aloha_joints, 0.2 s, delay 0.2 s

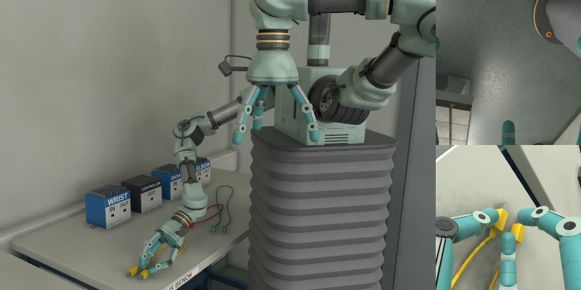R joints 67 14 -128 90 147 53 -19, 530 49 32, 65 51 -56, 75 -51 41, 24, tips 0 -20 147, 17 10 146, -17 10 146. L joints 9 121 9 120 -90 109 -95, 299 414 484, 0 0 -100, 0 -100 0, 142, tips 0 82 147, 71 -41 147, -71 -41 147. Torso joints 487. Base. Camera 537 1131 627, -19 -96 -22, -98 19 1
[0.152, 2.106, 0.160, 2.087, -1.567, 1.906, -1.665, 1.00, 0.000, 0.082, 0.147, 0.071, -0.041, 0.147, -0.071, -0.041, 0.147, 1.164, 0.240, -2.228, 1.566, 2.574, 0.918, -0.334, 0.17, 0.000, -0.020, 0.147, 0.017, 0.010, 0.146, -0.017, 0.010, 0.146, 0.487, 0.000, 0.000, 0.000]

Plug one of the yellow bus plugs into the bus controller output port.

[0.151, 2.106, 0.160, 2.087, -1.567, 1.906, -1.665, 1.00, 0.000, 0.082, 0.147, 0.071, -0.041, 0.147, -0.071, -0.041, 0.147, 1.142, 0.232, -2.222, 1.529, 2.562, 0.897, -0.320, 0.17, 0.000, -0.020, 0.146, 0.018, 0.010, 0.147, -0.017, 0.010, 0.147, 0.487, 0.000, 0.000, 0.000]
